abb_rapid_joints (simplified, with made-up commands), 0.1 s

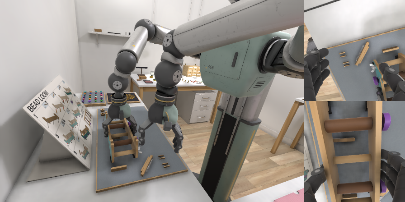R joints 103 7 -126 77 -64 21 -15, 579 -75 80, -5 -7 -100, -99 9 5, 94, tips 0 -58 145, 23 53 146, 0 53 146, -23 53 146. L joints 112 27 -118 108 -67 13 -37, 499 127 150, 0 0 -100, 89 -45 0, 97, tips 0 58 145, 23 -57 147, 0 -57 147, -23 -57 146. Torso joints 757. Camera 720 466 456, -43 -82 -37, -90 43 9
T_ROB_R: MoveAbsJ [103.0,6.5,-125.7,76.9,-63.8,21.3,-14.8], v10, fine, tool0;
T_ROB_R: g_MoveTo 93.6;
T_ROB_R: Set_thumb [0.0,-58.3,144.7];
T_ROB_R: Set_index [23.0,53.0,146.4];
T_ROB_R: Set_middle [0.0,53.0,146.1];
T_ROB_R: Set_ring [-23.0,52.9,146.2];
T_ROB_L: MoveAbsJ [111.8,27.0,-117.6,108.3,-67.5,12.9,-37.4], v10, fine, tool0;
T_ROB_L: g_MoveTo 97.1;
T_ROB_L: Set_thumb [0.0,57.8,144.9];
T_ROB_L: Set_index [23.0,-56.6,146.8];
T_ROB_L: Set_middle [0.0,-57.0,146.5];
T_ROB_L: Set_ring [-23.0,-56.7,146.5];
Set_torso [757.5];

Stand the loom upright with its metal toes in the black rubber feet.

T_ROB_R: MoveAbsJ [103.6,7.7,-125.9,78.8,-63.9,19.8,-14.4], v80, fine, tool0;
T_ROB_R: g_MoveTo 78.7;
T_ROB_R: Set_thumb [0.0,-29.8,143.9];
T_ROB_R: Set_index [23.0,39.2,146.8];
T_ROB_R: Set_middle [0.0,39.0,146.4];
T_ROB_R: Set_ring [-23.0,38.8,146.5];
T_ROB_L: MoveAbsJ [111.7,27.0,-117.6,108.3,-67.5,12.8,-37.4], v10, fine, tool0;
T_ROB_L: g_MoveTo 96.8;
T_ROB_L: Set_thumb [0.0,57.8,144.8];
T_ROB_L: Set_index [23.0,-56.5,146.1];
T_ROB_L: Set_middle [0.0,-56.7,146.5];
T_ROB_L: Set_ring [-23.0,-56.3,146.8];
